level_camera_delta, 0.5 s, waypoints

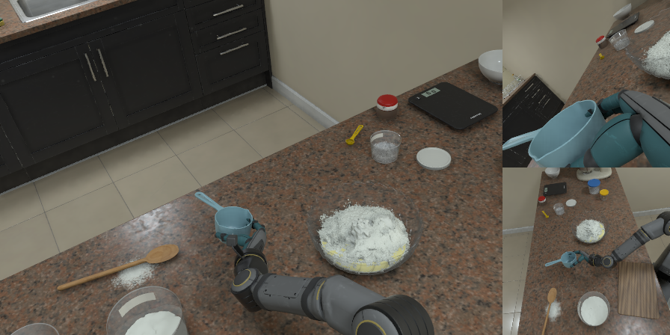R -137 819 787, -66 19 73, 75 22 62, 74, tips 13 -4 105, 17 84 106, 3 81 105. Camera 1834, -8 63 77, 99 12 0

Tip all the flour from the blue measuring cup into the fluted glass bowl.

R478565499512501473485t500521502i500488502m500490499
